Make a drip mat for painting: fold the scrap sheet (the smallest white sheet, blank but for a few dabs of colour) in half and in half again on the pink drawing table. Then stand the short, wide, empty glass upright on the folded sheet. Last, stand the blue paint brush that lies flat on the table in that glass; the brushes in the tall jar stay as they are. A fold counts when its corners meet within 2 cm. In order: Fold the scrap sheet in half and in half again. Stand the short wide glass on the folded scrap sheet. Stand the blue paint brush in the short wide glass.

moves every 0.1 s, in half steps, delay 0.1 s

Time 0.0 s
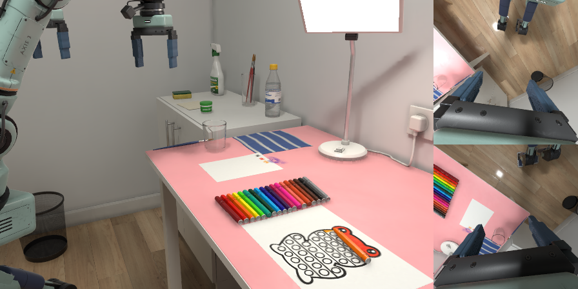C518 R461526513500600500407500538094e419476451 L383520534500600500407500538094e315474503

hold
R516510501501504499500
R537524501505512494500
R567546504509524490500
R595564506515532487500
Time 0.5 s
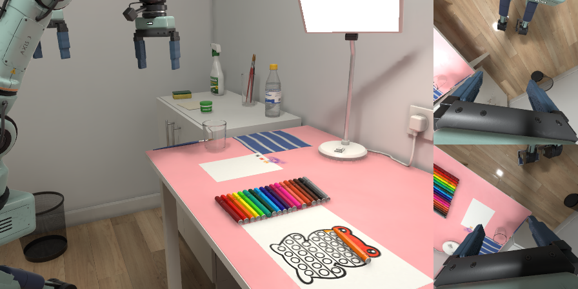C518 R466529513502600502409501542094e420476451 L383520534500600500407500538094e315474503

R612576508516538485500
R623582507518542484500
R626582507518544481500
R629582507518544481500
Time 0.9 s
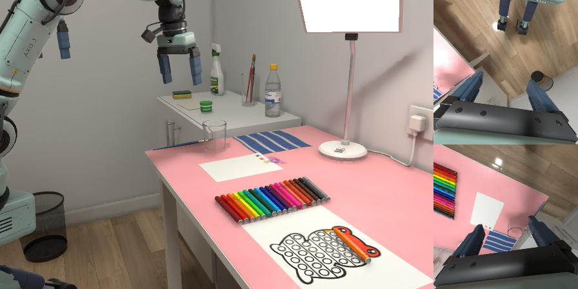C518 R483541514512599509421504561094e425480455 L383520534500600500407500538094e315474503

R630582506519542479500
R630584506519542479500
R629584504520544481500
R628584506519544482500
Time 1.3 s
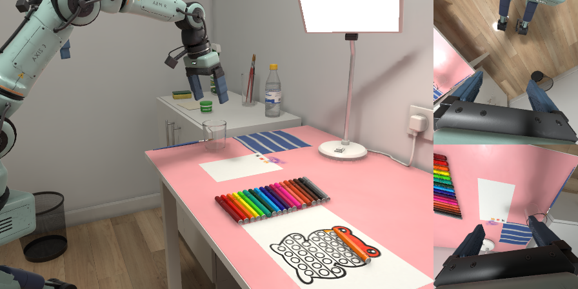C518 R503554515524596514437504577094e431486460 L383520534500600500407500538094e315474503

R625586506519542482500
R622590509516538482500
R614598509514532485500
R604606514511524488500
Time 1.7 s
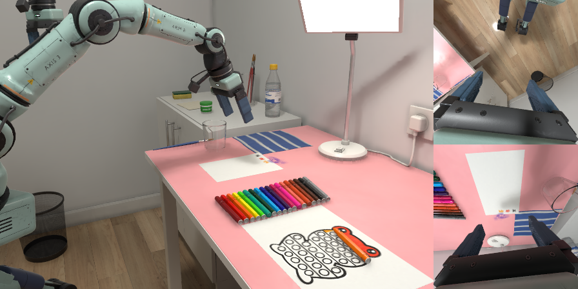C518 R522568516536592516455502589094e440498467 L383520534500600500407500538094e315474503

R586606516508516491500
R566598517505510494500
R542574514
R523544510
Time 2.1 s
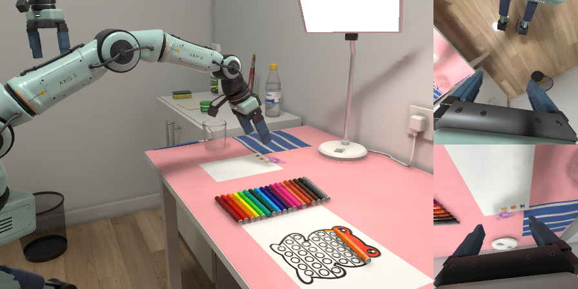C518 R534583518540590516462500592094e447514472 L383520534500600500407500538094e315474503

R509520505
hold
hold
hold
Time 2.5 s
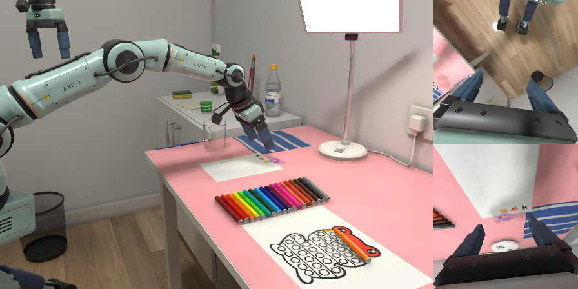C518 R535586519540590517462500593094e448517472 L383520534500600500407500538094e315474503

R500504500
R499518501
R496538502
R494556503
R493562502
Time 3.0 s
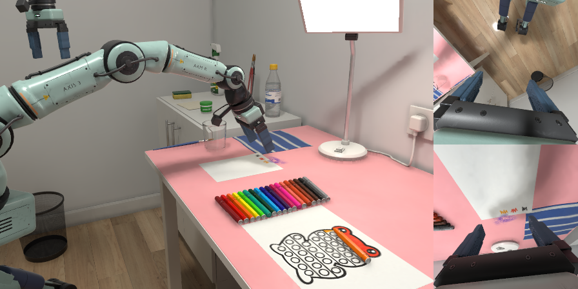C518 R535589519540590517462500593094e448518473 L383520534500600500407500538094e315474503

R496558502
R497546500
R497530500
hold
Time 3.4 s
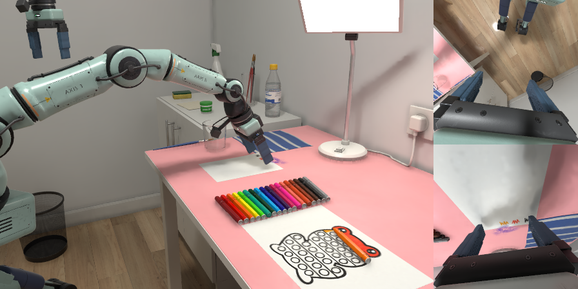C518 R534597519540590517462500593094e449521474 L383520534500600500407500538094e315474503

R500506500
hold
R500502500500500500491
R500500500
